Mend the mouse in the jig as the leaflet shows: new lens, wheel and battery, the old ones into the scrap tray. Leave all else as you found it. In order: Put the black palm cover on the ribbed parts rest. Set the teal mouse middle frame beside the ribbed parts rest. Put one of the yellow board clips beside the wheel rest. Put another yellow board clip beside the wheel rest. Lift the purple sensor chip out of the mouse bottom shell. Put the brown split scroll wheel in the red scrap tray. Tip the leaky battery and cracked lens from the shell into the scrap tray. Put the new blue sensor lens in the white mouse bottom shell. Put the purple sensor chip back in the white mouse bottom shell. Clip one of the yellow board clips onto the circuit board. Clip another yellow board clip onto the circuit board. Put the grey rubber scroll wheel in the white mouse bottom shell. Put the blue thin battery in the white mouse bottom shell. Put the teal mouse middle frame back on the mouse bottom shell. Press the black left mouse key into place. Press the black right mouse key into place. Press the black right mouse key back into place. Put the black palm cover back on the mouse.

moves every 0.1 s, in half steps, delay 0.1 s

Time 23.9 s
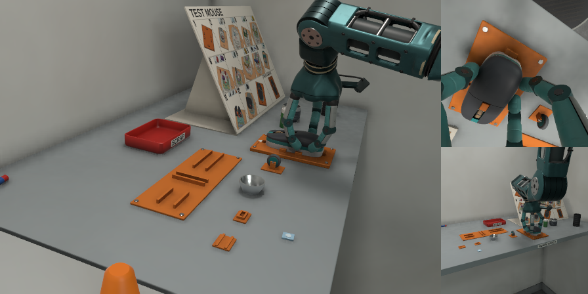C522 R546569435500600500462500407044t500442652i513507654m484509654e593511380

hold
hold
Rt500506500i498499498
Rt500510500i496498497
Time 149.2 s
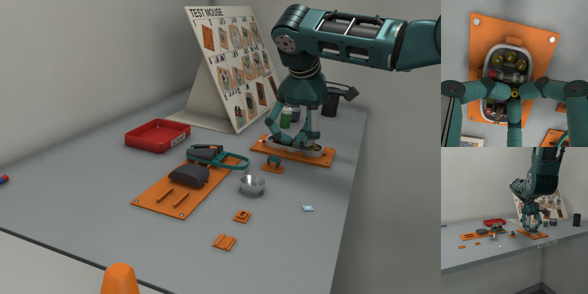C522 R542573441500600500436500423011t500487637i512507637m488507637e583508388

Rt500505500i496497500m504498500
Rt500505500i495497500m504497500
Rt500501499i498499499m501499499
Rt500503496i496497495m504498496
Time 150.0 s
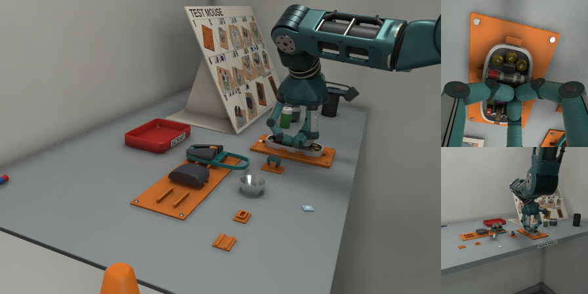C522 R542573441500600500436500423004t500490637i509505637m491505637e583508388

hold
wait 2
R500496500
hold
R501496498
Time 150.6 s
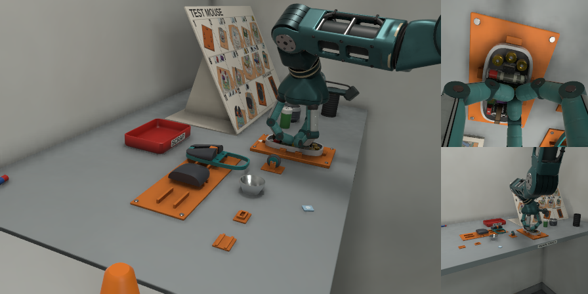C522 R542573441500600500436500423004t500490637i509505637m491505637e583508388

R499496497
R499496497
hold
Ri495497496
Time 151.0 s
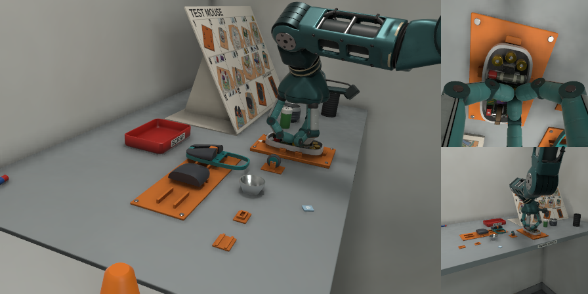C522 R542572441500600500436500423004t500490637i509505637m491505637e583508388

Rt500504497m505497496
hold
hold
hold
R498502499
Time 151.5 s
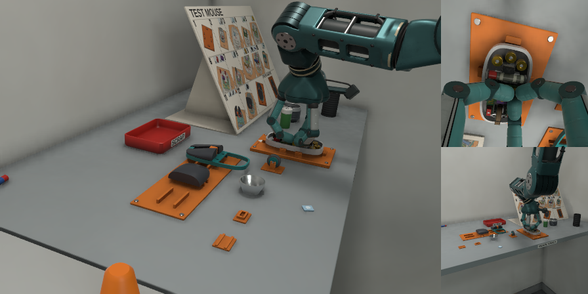C522 R542572441500600500436500423004t500490637i509505637m491505637e583508388

R498504499
hold
R498502499
R498504499
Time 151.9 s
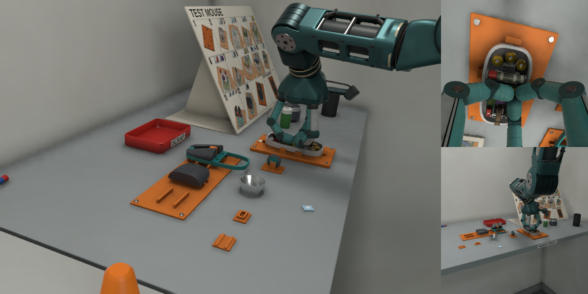C522 R542573441500600500436500423004t500490637i509505637m491505637e583508388

hold
hold
hold
Rt500507495i491495492m509495493
Rt500511492i486492487m514492488
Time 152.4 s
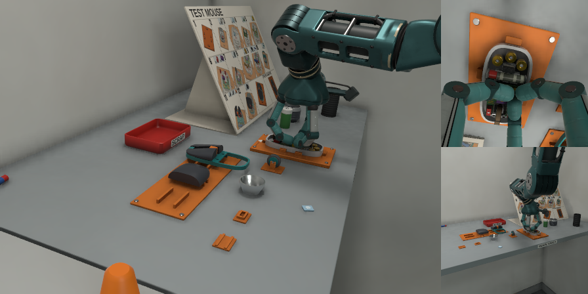C522 R542573441500600500436500423004t500490637i509505637m491505637e583508388

R498498499500492500500t500513490i483490484m517490485
R498498499500484500500
R500498500500482500500
R500500500500482500500
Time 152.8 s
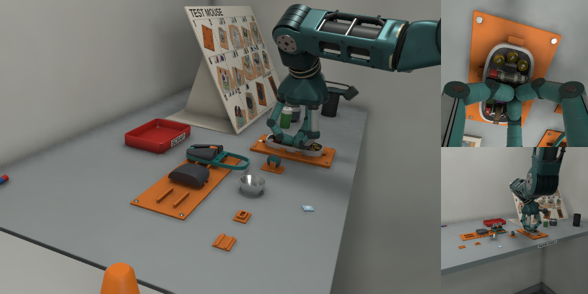C522 R542573441500600500441500420004t500490637i509505637m491505637e584508387

R500500500502482501500
R500500500502482501500t500510493i487492489m513493489
Rt500509493
hold
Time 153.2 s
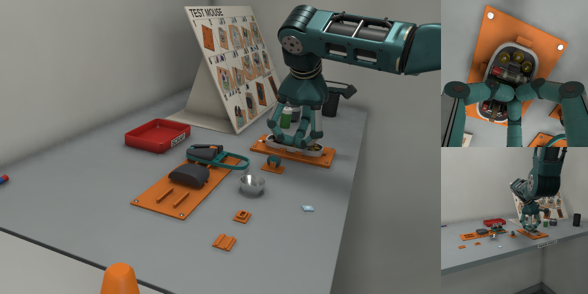C522 R542573441500600500452500412004t500490637i509505637m491505637e586509386

hold
R500498500500496500500
R501498498500494500500
R501498498500494500500
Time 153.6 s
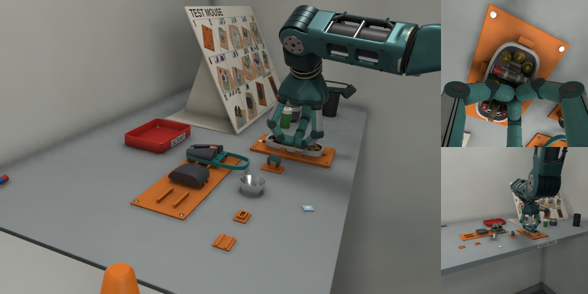C522 R542573441500600500454500411004t500490637i509505637m491505637e587509386

R498496499500492500500
R498496499500492500500
R499496497500494500500
R499496497500494500500
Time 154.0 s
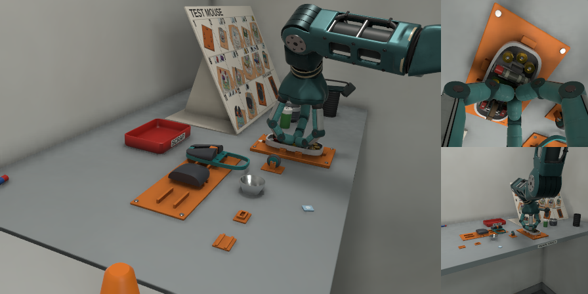C522 R542573441500600500459500409004t500490637i509505637m491505637e587509385

R498498499500494500500t500510492i486492488
R500500500500496500500t500511491i485491486m515492486
Rt500512490i483490485m516491485
Rt500512491i484491486m515491486
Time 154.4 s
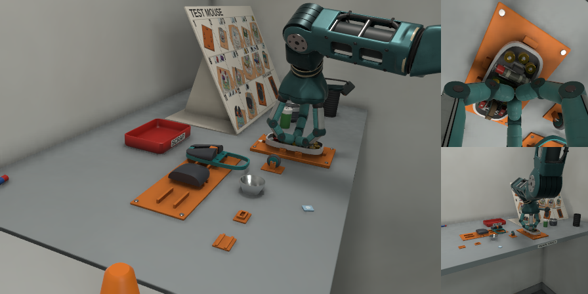C522 R542572441500600500462500407004t500490637i509505637m491505637e588510385

Rt500509493i487492489m512493489
hold
R499500497500496500500
R499502497500490500500
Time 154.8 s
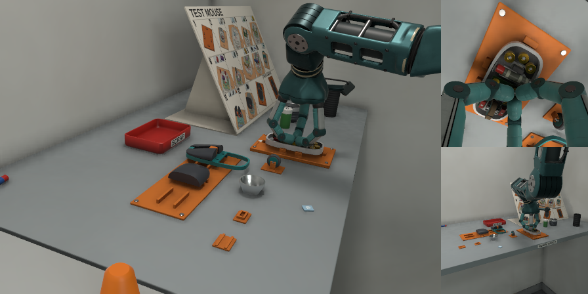C522 R542572441500600500463500407004t500490637i509505637m491505637e588510385

R499504497500488500500t500510492i486492488m513492488
R499504497500490500500t500511491i485491486m515492487
R499504497500490500500t500512490i484490485m516491485
R499506497498490499500t500513490i483490484m517490485
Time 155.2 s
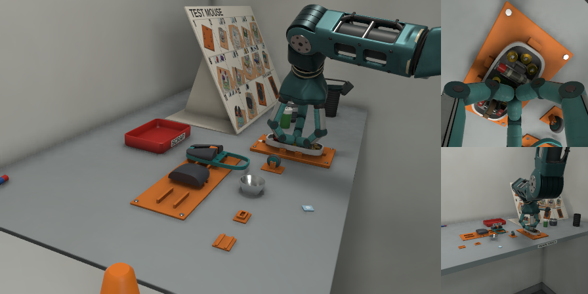C522 R542573441500600501470501405004t500490637i509505637m491505637e589510384

R499504497494492500500
R499502497490496499500
R499502497489500496500
R499502497489500496500
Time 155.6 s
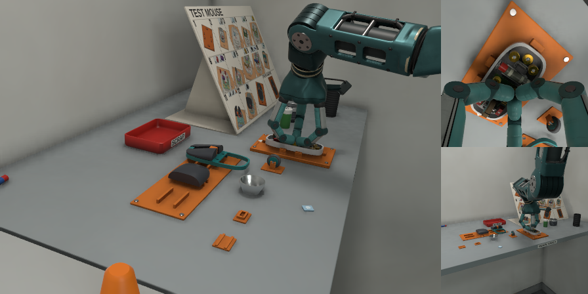C522 R542573441500600496474496403004t500490637i509505637m491505637e589510385

R499502497488500498500
R499502497486500497500
R499502497486500497500
R499500497488498498500
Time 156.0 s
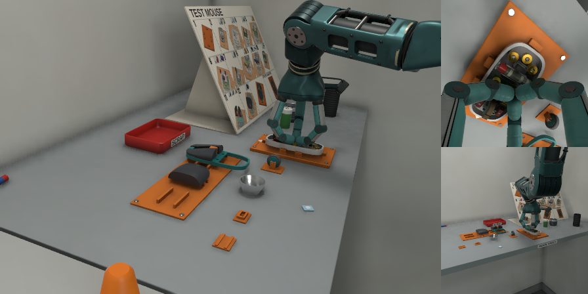C522 R542573441502599487474488404004t500490637i509505637m491505637e586509388

hold
R499502496496500499500
hold
hold
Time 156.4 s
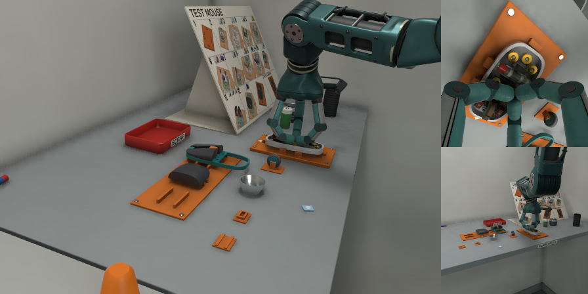C522 R542572441503599483474484405004t500490637i509505638m491505637e585508390

hold
R499502496496500499500
R499502496492500497500
R499502496489498496500
R499502497488498498500
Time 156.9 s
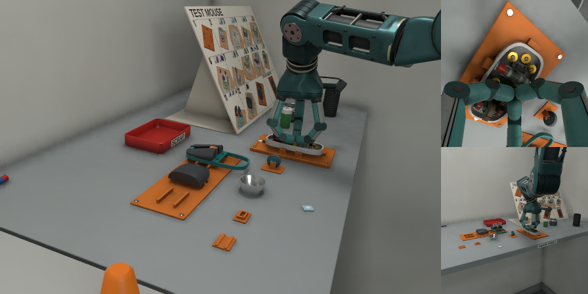C522 R542572441504598480474482405004t500490637i509505638m491505637e584507391

R499504496490500499500
R499504496491500497500
hold
hold
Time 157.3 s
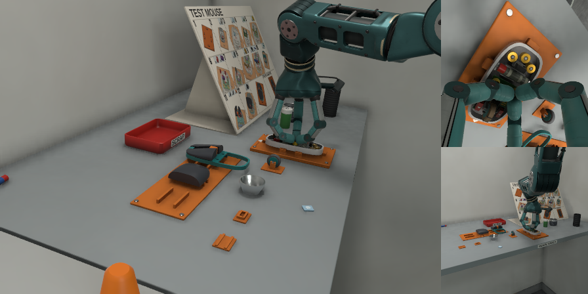C522 R542572441505596474474476407004t500491637i509505638m491505637e582506394

hold
hold
hold
R500504494504502501500
R500504494510504501500
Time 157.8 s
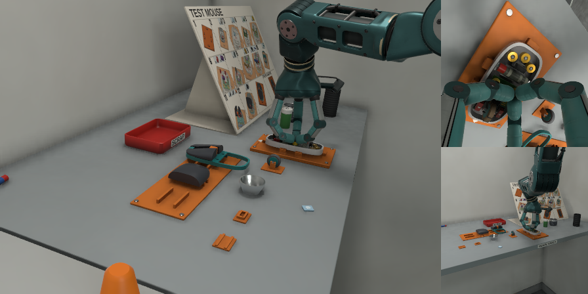C522 R542572441505596474474476407004t500491637i509505637m491505637e582506394

R500502494512504502500
R501500496514504503500
R501500496514504503500
R501500498514504503500
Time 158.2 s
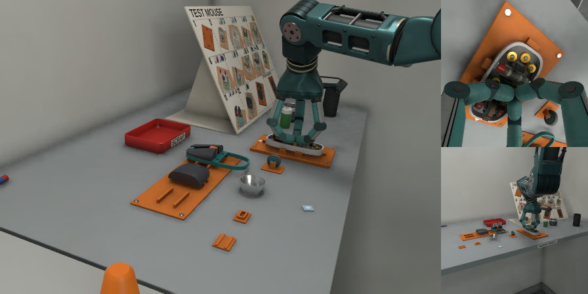C522 R542572441503598483471484406004t500491637i509505637m491505637e585508390

R501498498514506503500
R501498498515506501500
R499498497515504501500t500509493i486492487m513492488
R499498497514504503500t500509494i487492488m512493489
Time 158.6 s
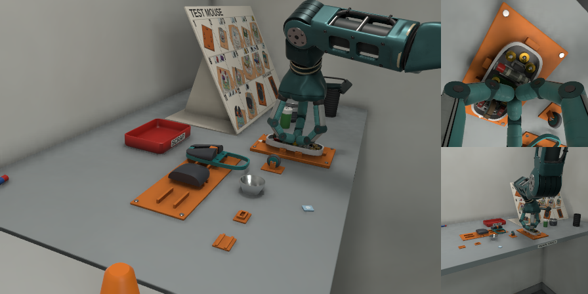C522 R542572441501600494468494406004t500491637i509505637m491505637e587509386

hold
R500500500
hold
hold
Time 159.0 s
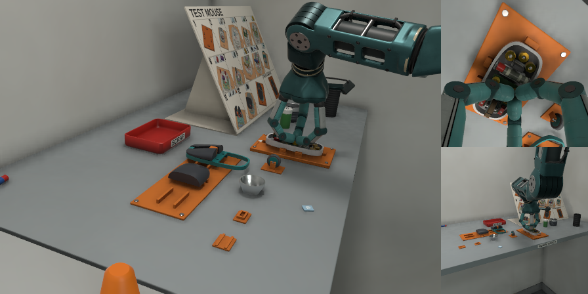C522 R542572441500600500466500406004t500491637i509505637m491505637e589510384

R500500500500510500500
R500498500500520500500
R500498500500522500500
R500498500501522498500
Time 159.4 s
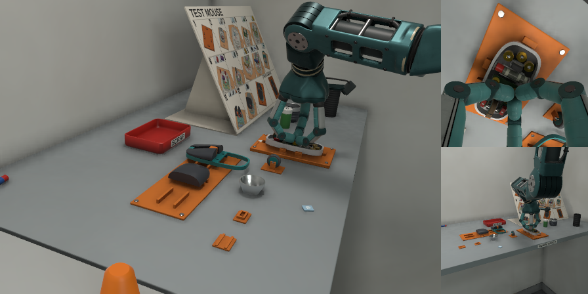C522 R542572441499600500459499409004t500491637i509505637m491505637e588509385

R500498500501524498500
R500500500500524500500
R501500498500522500500
R498498499500520500500
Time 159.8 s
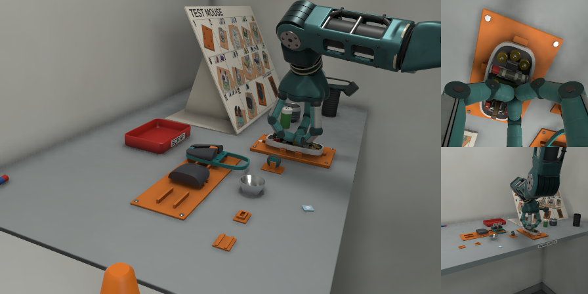C522 R542572441500600500444500417004t500491637i509505637m491505637e585508387

R498500499500512500500
R500500500
hold
hold
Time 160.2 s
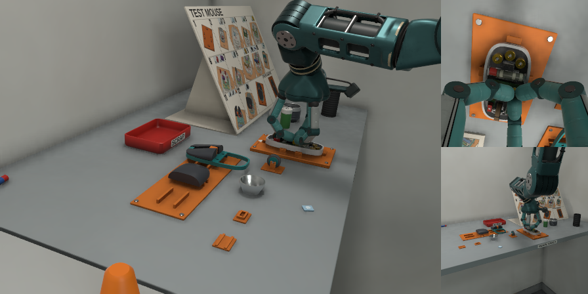C522 R542571441500600500436500423004t500491637i509505637m491505637e584508388

hold
R500498500
R501494498
R503488497
R504486493
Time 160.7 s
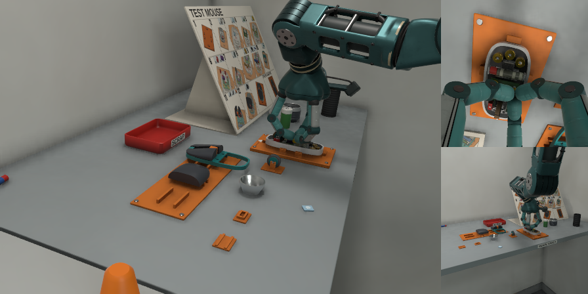C522 R542570440500600500436500423004t500491637i509505637m491505637e584508388

R504488489
R504490482
R505490478
R508492475
